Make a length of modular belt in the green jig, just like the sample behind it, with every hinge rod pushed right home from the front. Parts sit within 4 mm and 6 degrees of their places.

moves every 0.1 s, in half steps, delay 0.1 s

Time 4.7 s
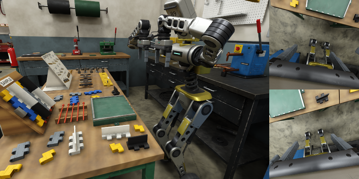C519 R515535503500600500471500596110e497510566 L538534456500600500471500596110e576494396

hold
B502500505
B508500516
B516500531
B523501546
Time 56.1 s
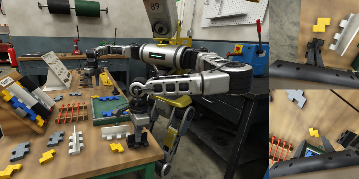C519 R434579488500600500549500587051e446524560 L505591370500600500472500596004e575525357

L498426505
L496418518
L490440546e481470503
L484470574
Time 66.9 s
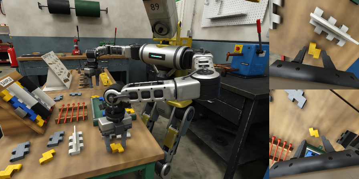C519 R434579488500600500549500587051e446524560 L484598366500600500588500547044e555532362

L500498500500500500460
L500498500500500500490
L500500500500500500490
L500500500500500500490
hold
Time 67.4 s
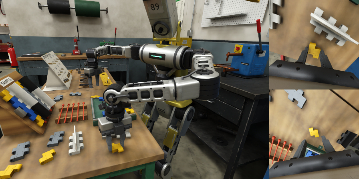C519 R434579488500600500549500587051e446524560 L484598366501600500588499547038e555532362

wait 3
L500488500
L500474500
L500460500
L500448500e506470496
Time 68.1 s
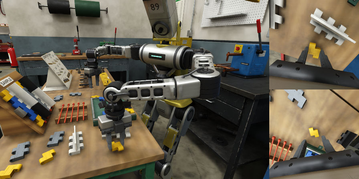C519 R434579488500600500549500587051e446524560 L484595366501600500588500547038e555531362

L497436507
L488432521500502500500
L475450546500506500500
L465474563500508500500
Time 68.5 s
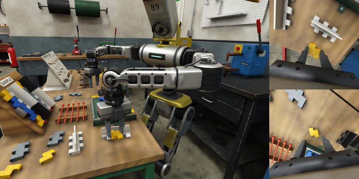C519 R434579488500600500549500587051e446524560 L483582368500600500588500547038e555524362

L459490571500508500500
L458496573500508500500e449494525
L455500574502508501500
L454502578502508501500
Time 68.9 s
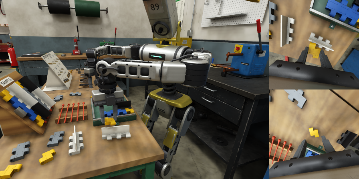C519 R434579488500600500549500587051e446524560 L473578385500600500591500540038e542523368

L455502581500508500500
L457500580499508502500
Re500502500 L459500576499508502500e447494544
L459500571500508500500
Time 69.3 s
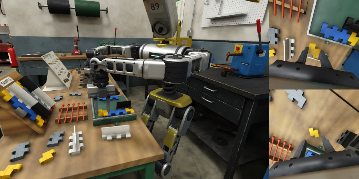C519 R434579488500600500549500587051e446524560 L464578402500600500594500535038e529523377

L466506561500506500500
L477516547500504500500
L487522523
L496522505
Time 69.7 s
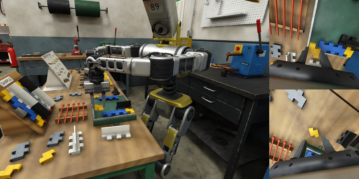C519 R434579488500600500549500587051e446524560 L457581415501600500595500531038e522524385

L501520498
L503518499
L501514498
L501510498
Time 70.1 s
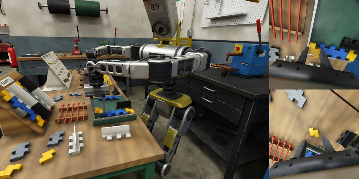C519 R434579488500600500549500587051e446524560 L457585415500600500595500531038e522526385

L501508498
L501506498
hold
hold
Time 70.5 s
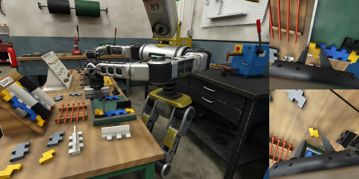C519 R434579488500600500549500587051e446524560 L457587414500600500595500531038e523527384

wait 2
L498502499
L498504499
L498504499
L498504499
